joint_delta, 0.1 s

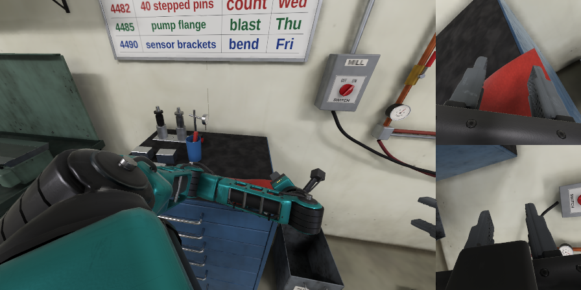R joints 106 27 -134 87 53 26 -36, 567 1 173, 33 89 -31, 24 24 94, 42. L joints 39 38 -63 111 -13 -109 -135, 497 284 76, 62 66 -43, 27 -69 -68, 52. Torso joints 263. Camera 92 74 467, 49 70 -51, 82 -57 0

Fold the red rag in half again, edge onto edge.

L529473450455472495444500
